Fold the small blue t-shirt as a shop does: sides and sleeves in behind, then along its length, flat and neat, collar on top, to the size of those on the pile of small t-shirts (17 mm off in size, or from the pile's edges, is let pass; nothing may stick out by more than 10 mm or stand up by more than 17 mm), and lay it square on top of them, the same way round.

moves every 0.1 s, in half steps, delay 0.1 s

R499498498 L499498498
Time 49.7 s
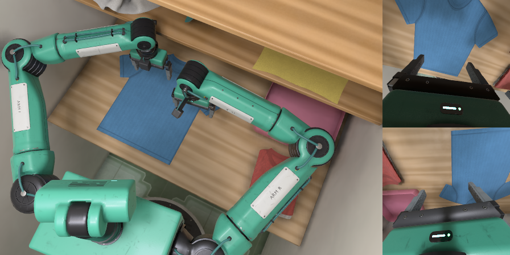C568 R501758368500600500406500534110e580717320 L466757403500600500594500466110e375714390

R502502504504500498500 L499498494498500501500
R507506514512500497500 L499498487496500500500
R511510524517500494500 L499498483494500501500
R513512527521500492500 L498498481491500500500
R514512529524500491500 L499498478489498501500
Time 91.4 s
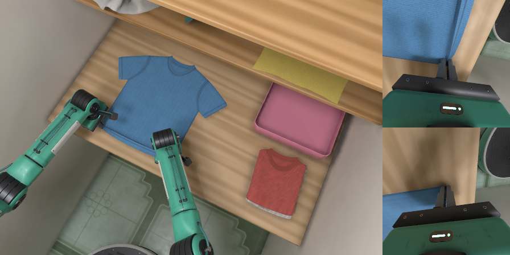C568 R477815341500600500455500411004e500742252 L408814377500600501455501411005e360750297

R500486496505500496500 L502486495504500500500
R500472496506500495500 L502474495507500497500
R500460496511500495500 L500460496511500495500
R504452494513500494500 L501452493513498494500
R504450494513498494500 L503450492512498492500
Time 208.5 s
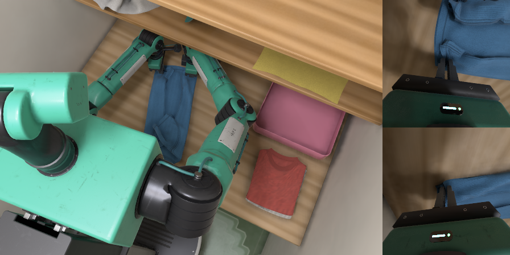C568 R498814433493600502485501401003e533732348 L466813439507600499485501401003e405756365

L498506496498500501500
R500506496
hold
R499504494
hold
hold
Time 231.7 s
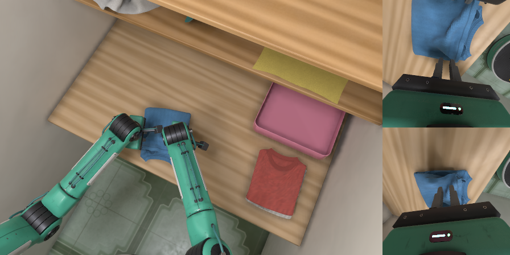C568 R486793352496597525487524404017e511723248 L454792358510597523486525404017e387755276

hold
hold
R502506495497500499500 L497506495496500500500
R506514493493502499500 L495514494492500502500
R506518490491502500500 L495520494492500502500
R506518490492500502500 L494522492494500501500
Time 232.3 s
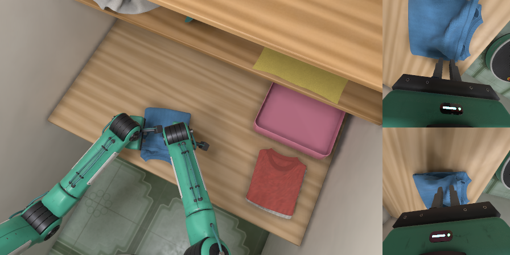C568 R487795351496598522486521403017e508722250 L454794357510598520486521403017e388754277

R506522489494500501500 L493524490494500501500
R503524488494500501500 L495524489494500501500
R500526487494500501500 L498524490494500501500
R500526487 L497528488494500501500
R499526485498500501500 L496526486
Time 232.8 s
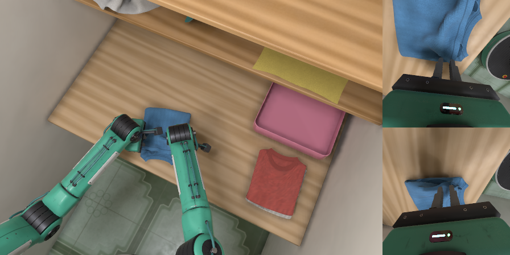C568 R488802349495599515486514402017e504723251 L453802355509599513486515402017e388755276

R499526483 L497524484
R497524484 L499522483
R499522487 L499522483
R499522489500500500497 L499522487
R498520492 L498518492500500500497
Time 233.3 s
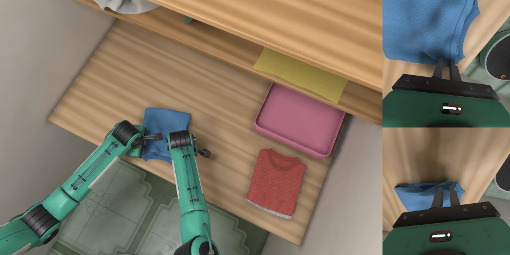C568 R488809346495599515486514402015e503726249 L452809352509599513486514402017e386757273

L497510495
R498500496 L498502496
hold
R500498496
R500498496500500500503
L499498498500500500503
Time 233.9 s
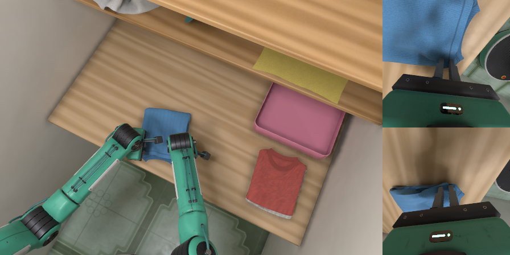C568 R488812345495599514486514402014e502726249 L452811351509599512486514402014e386757273

hold
R499498498502500499497
L501498497500500500497
hold
R500496496
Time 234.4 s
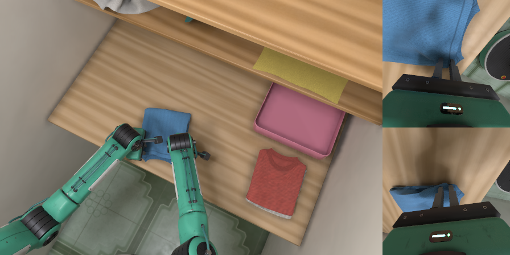C568 R488812345495599515486514402014e502727249 L452811351509599512486513402014e386757273

hold
hold
R499498498500500500503
L501498497500500500503
hold
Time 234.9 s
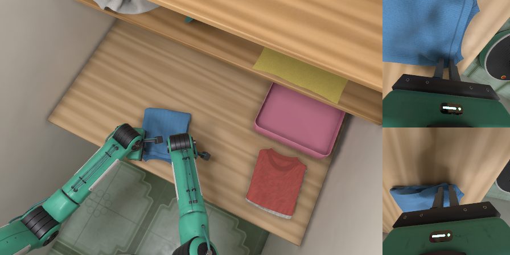C568 R488812345495599515486514402017e502727249 L452811351509599512486513402015e386757273

R500498496500500500497 L499498498500500500497
hold
hold
hold
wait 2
L501500497502500499503
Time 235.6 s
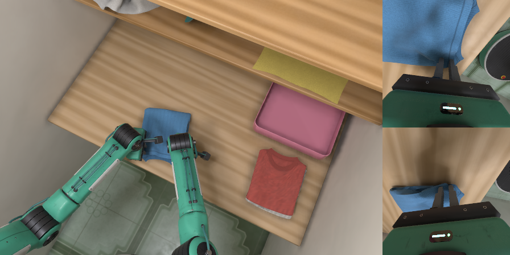C568 R488812345495599515486514402014e502727249 L452811351509599512486513402014e386757273

R499502498500500500503 L502504499
R499504498 L500506500
L499506498500500500497
R501502497 L499506498
R500504496
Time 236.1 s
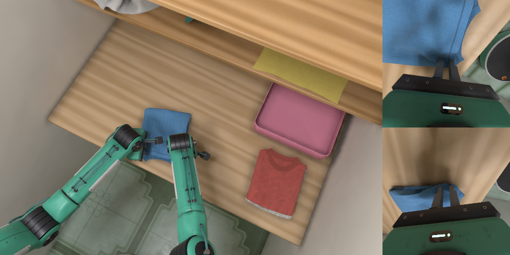C568 R487813345495599515486514402017e501726250 L452812351509599513486514402014e386757272

L499504498
hold
hold
L499504498500500500503
R501500497 L499502498
R500490496 L501494497499502503497
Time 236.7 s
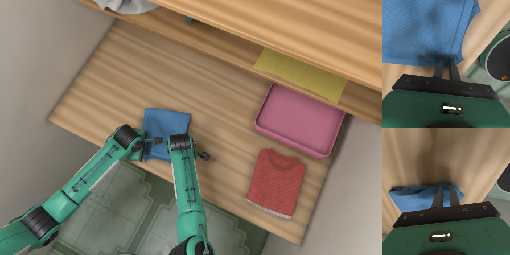C568 R488813345495599515486514402016e501726250 L452812351510599513486514402017e386757273

R497480495 L500486496
R499476494501500502500 L500480496500500500500
R496474491499500503503 L499478494499500498505
R491476485497500504500 L500478487498500496500
R483480479497500504504 L501480479496500497505
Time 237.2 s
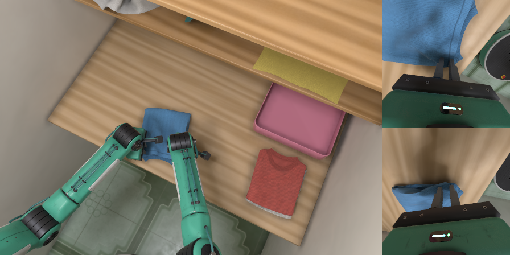C568 R487809345494599515486514402020e505727248 L452809351509599512485513402019e386757273

R482486475495500504500 L501488475495500498500
R482492475495500504500 L503494474495500498500
R483502477495498504500 L504500476495500498500
R483508479495498504500 L503504479495500498500
R485512483 L501508479495500498500
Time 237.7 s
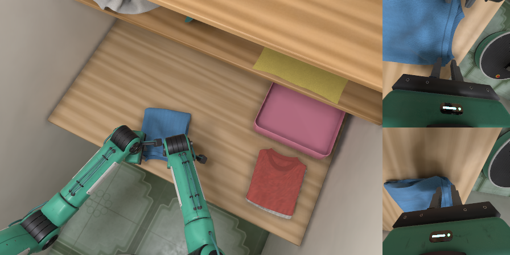C568 R482807339490599510486509401024e508730244 L453807344512599507486509401024e386759269

R486512484496500502500 L500510482
R492508488 L500506487497500499500
hold
hold
hold
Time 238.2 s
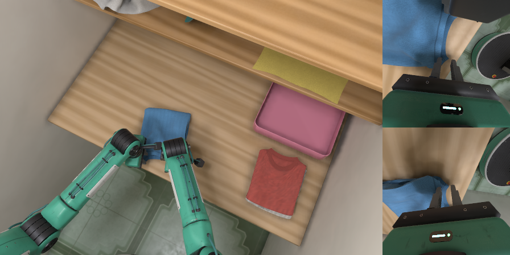C568 R480809336489599508486507401024e508731243 L453809341513599505486506401024e385759268

hold
hold
R501498497
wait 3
R496502497504500500500 L499504498504502500500
R494506496506500499500 L500508500506502499500
R496510495506500499500 L501510497505500497500
R499510498504500500500 L502508499505500497500
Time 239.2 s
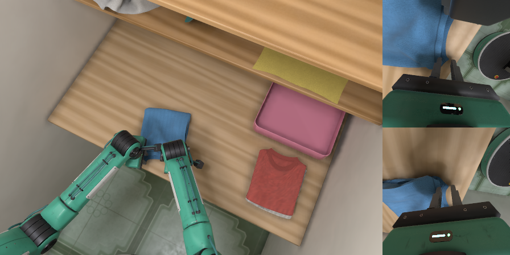C568 R480811336489599512486510402024e508732242 L454810342513599508485510402024e384760267

R499510498504500500500 L501510497504500500500
R497508499 L501510497504500500500
R499506498502502499500
L499500498
hold
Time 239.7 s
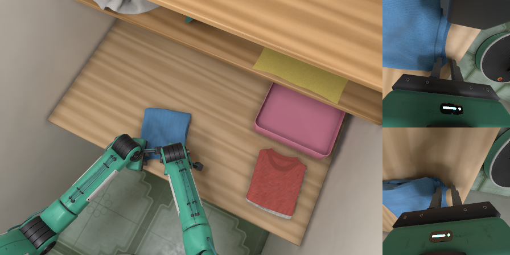C568 R479813336490598514485512402024e508733241 L454813341514599511485513402024e384760266

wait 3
R499500498 L499500498
R499504498 L499504498
R499506498 L502506499
R499506498 L502506499
L501506497
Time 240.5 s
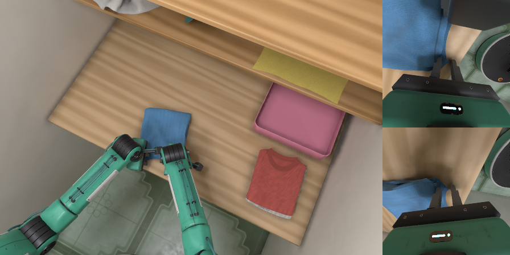C568 R479814336490598514485513402024e507733241 L454813342514598511485513402024e384760266

R498504496 L499506498
hold
hold
R499504498500500500497 L499506498498500501497
hold
R499504498498498501496 L500504500500500500496
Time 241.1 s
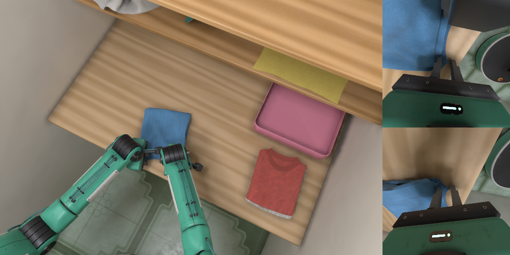C568 R479814337490598515485514402021e507734241 L454814342513598511485513402021e384760266

R499504498 L500504500
R499502498 L499504498497500499497
R500504500 L500504500
R500504500498500501495 L500504500498500501497
R500502500 L500504500
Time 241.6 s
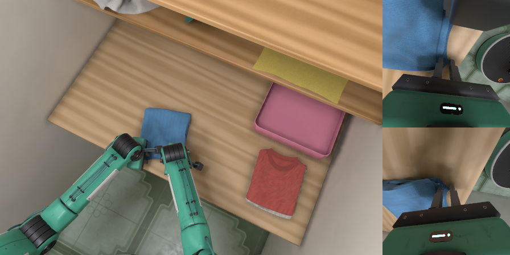C568 R479814337489598515486513402014e506733242 L454813343514598511485513402014e385760267

R499502498500500500497 L500504500500500500497
R500504500
R500504500497500499497 L499504498498500501497
R500502500 L500504500
L500504500
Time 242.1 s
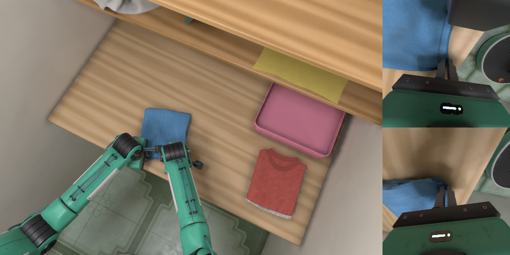C568 R480814338490598514486513402007e505733243 L454813343514598511485513402007e385760267

R500504500 L500504500
R500502500500500500495 L498504501500500500495
R500502500 L499504503
R500504500
hold
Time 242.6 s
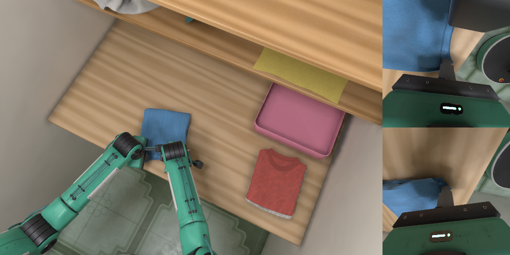C568 R480814339490598514486513402000e505732243 L454813344514598511485513402000e385759268

R500502500 L498504501
hold
hold
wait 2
R499496498 L499498498
R499490498501502502500 L499492498
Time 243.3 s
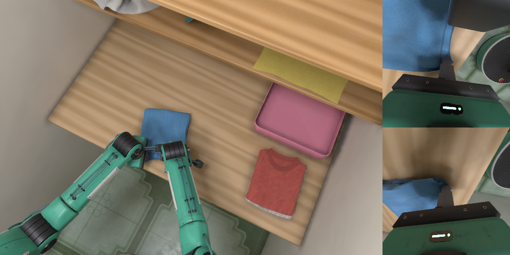C568 R480814339490598514486513402000e504732244 L454813344514598511485513402000e385759268

R501486497 L499488498
R502484495 L498484496
R501482493 L498482496
R502482495502500499507 L498484496499500498507
R502484495 L501484497
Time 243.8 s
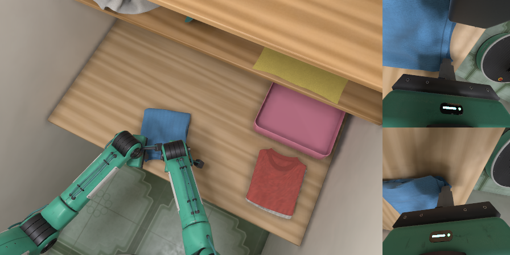C568 R480811338489598515485513402000e508732242 L454810344514598511485513402000e384759268

R505488496502500499506 L501486497500504500504
R508488494 L501486497501510502500
R510486493501498502504 L500486496499516503504
R512486492 L502486495498520501500
R514488491501500502503 L503486496498524501504
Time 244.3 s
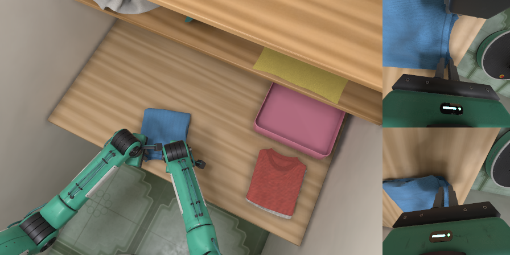C568 R482807337489598516486514402012e512732240 L455806343514599509477512403010e384759270

R514488491503500501500 L505486496499530503500
R516488492503500501503 L505486496499532503503
R518488491502500504500 L505486496499534503500
R520488491502500504504 L505488496499536503503
R522490490 L506490495499538503500
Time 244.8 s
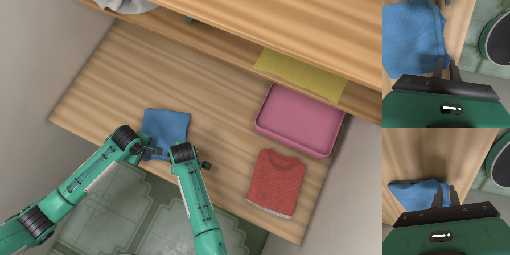C568 R486805336487598517485515402018e516733237 L456804343514599504452510413017e383757274

R520492491501500502503 L506490495501538502504
R517492490502500504500 L505490496501536502500
R517492490504500503503 L505490497499534503500
R518492491 L508492498500532504500
R518492491501498502503 L507494497502530504500
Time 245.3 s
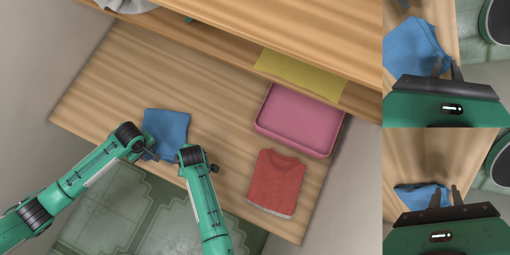C568 R492803334485597519485517403028e522733233 L458801342511599499423508437024e382753281

R516492492501498502500 L507492497501530502500
R516494492501500502503 L507492497499530503500
R516494492502500504500 L507492497502530504500
R516494492504500503504 L507494497502530504500
R516494492 L507496497502528504500e516488510
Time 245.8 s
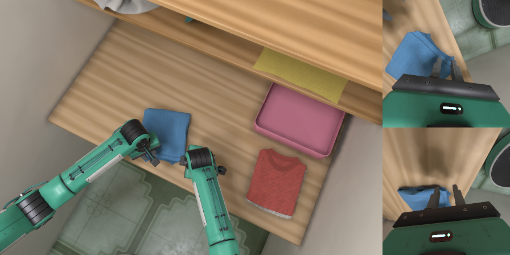C568 R497801332483596520485518403038e526733230 L460800341507600498408506461024e383750285

R516494492501500502503 L508494498501528502500e516488510
R517494494502500504500 L510494498501528502500
R514496493504498503503 L508496498502528504500
R513496494 L509496496502528504500
R514496493501500502503 L509494496504526503500
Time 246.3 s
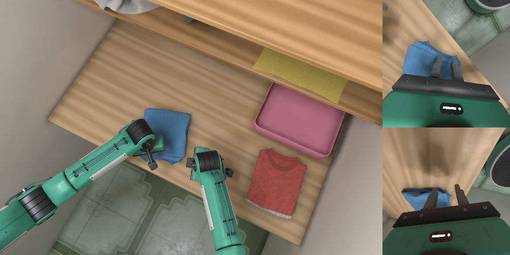C568 R502801331481596522486520403044e528733227 L463799341503600497401503487024e386747288

R514494493 L507496497504526503500
R513496494501500502504 L506498499501524502500
R511496495 L508496498501522502500
R511498495501500502500 L507496497503520501500
L505498496503512501500
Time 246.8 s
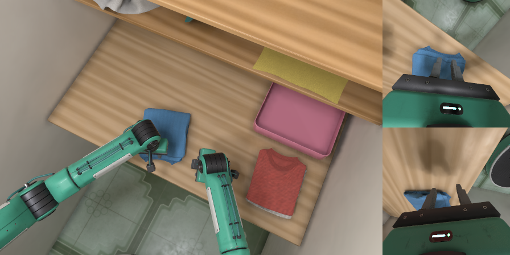C568 R506800330479595523485520403051e530733225 L466799341500600499401500511024e387745290

L499498498500504500500
hold
hold
hold
hold
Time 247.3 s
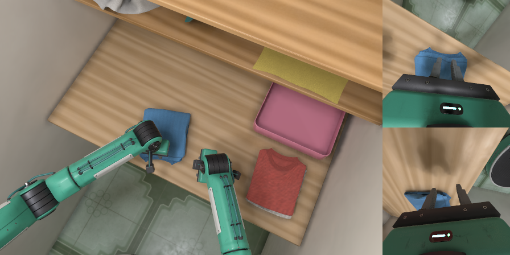C568 R506800330479595523485520403051e530733225 L466799341500600499401500514024e387745290

R505498496502498499500 L508500494
R508498494 L515502491503500501500
R510498493 L521504488
R513496494502500499500 L521506488501500502497
R513498494 L521508488501500502500
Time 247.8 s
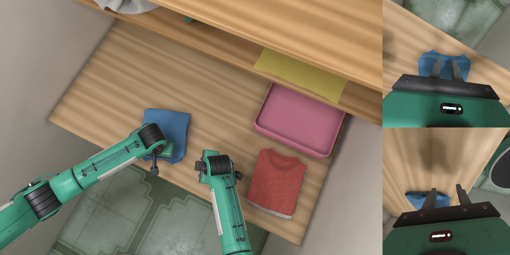C568 R509800329479595524486521403051e532733224 L470800339499600500401499514021e391744290

R512498492502500499500 L522510490501500502500
R511498490 L520512491501500502500
R514498491503500501500 L518514491501500502500
R512498492 L518518491501500502500
R511496490504500498500 L514518493501500502500
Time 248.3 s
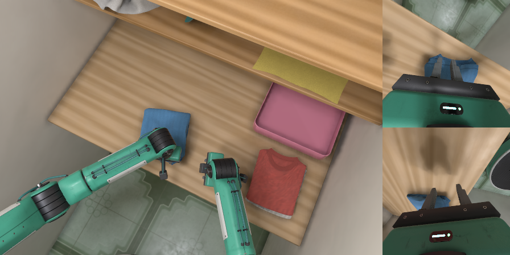C568 R512800327479594525486523404051e534733221 L476804337497600500401497514021e398743288

R509496491504500498500 L513520494501500502500
R512498492 L512520497502500504497
R512498492503500501500 L506520499
R509500491504500500500 L503520501
R505500491505500497500 L498520505
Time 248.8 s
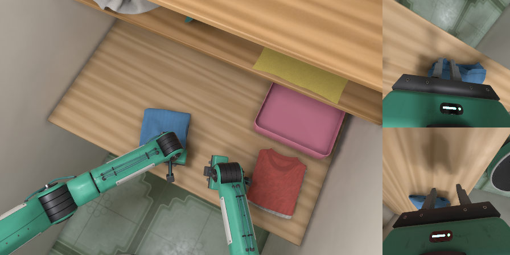C568 R516800325479594528486526404051e536734217 L479811337495600501401494514018e403740287

R504500494504500498500 L498514505
R504500494502500499500 L499506503
L498500501
L497498499
hold
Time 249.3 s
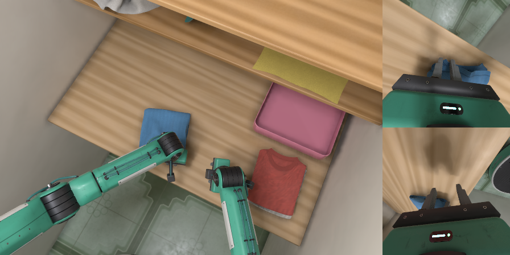C568 R517801324480593530486528405051e537734215 L479813338495600501401495514018e405740287

hold
hold
R496498500
R496498502 L496498500
hold
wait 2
